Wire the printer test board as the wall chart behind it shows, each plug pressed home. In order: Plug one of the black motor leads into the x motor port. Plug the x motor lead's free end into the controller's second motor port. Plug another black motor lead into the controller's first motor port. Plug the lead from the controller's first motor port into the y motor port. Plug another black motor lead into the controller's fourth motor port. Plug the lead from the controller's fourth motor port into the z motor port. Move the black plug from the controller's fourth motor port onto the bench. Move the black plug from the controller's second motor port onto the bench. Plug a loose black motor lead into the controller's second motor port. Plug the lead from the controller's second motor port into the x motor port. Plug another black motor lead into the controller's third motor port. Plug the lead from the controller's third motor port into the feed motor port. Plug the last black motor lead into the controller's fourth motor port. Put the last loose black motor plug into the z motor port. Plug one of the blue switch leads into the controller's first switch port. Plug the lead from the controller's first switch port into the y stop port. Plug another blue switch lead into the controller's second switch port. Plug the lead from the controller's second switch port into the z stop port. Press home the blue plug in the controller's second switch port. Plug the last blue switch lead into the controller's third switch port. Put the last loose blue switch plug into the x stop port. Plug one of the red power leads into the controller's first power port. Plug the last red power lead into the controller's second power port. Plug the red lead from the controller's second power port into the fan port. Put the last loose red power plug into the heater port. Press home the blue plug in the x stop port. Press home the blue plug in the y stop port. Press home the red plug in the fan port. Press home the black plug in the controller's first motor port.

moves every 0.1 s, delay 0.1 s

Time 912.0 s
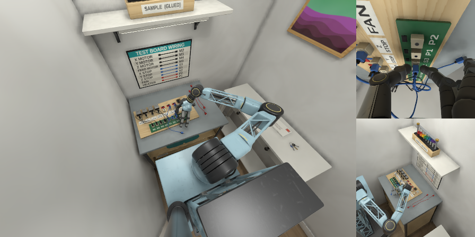C557 R500710397449583478540501408021t500477675i530620661m500521678r470620661e637647356

R498497499500500498500i500503498r500503498
R499498499500500499500i500501499
hold
Ri500501499
Ri500503497
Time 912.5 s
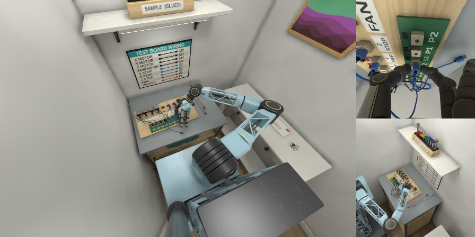C557 R500710397451584478540500408021t500477675i530622659m500521678r470624658e637644359

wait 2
R500499500
R500498500t500501500i500502498m500499500
Rt500504500m500495500
hold
Rt500504500m500495500
Rt500504500m500495500
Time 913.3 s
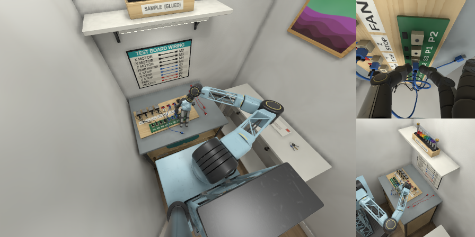C557 R500709397451584478540500408014t500480675i530621660m500517678r470624658e637644359

Rt500499500m500499499
Rt500509496i500501499m500483493r500499501
Rt500520491i500498502m500468483r500495504
Rt500527486i500494505m500460476r500491507
R500500501i500492506r500492506
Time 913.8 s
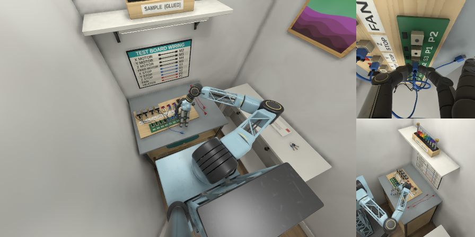C557 R500709397451584478540500409008t500482675i530619662m500514677r470619662e637644359

R500500501499500499500t500527486i500492506r500492506
R499500501497500497500t500526487i500494504m500460476r500492505
R498500502496500495500i500494504r500492505
R499500502496500495500i500494504r500492505
R499501502496500496500i500494504r500492505
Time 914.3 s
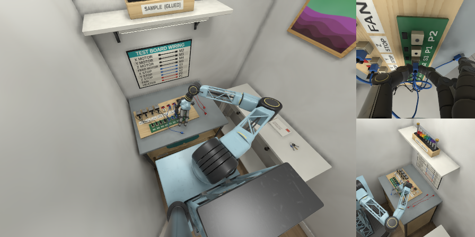C557 R500709397455586474540493409008t500483674i530608670m500514677r470606670e634641363

R500502501497500498500r500492505
R500504501e498504502
R500506500
R500508500
R500509500
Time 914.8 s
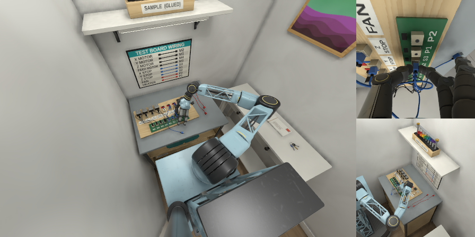C557 R499709398457585471540490409008t500483674i530604673m500514677r470599675e632640365

R500509500
hold
hold
R500504500
R500502500
R500500500
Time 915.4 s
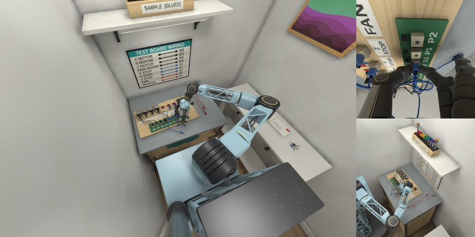C557 R500710398457585471540490409008t500483674i530604673m500514677r470599675e632641365

R500499500
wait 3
R500500501t500513495m500478490
Rt500501500m500499500
Rt500499500m500500499
R501499501m500500499
